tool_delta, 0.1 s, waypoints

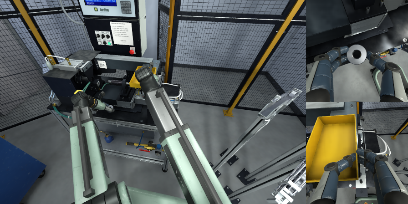R -4 452 635, 13 66 74, 98 0 -18, 0, tips 0 -8 144, 12 6 146, -12 6 146. L -294 638 586, 29 82 49, 85 2 -53, 39, tips 0 29 145, 12 -28 147, -12 -28 146. Camera 718, 0 70 71, 100 0 0

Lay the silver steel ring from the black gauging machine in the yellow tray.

R500500499500501499500t500528482i500477487m500476486 L508500489499500500486t500467486i500526491m500525491
